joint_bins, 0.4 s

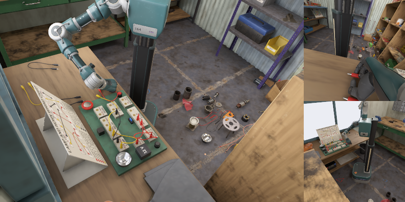R joints 47 50 -84 104 99 -80 -72, 269 -143 777, -32 -23 -92, -59 81 0, 10, tips 17 29 106, 18 65 108, 6 43 74, -10 40 66, -21 38 59. Torso joints 724. Base. Camera 1211 182 1791, -67 -3 -74, -19 97 14

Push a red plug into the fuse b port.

129 128 128 128 128 127 129 11 128 132 128 128 125 128 128 128 128 128 128 128 128 128 128 128 128 128 128
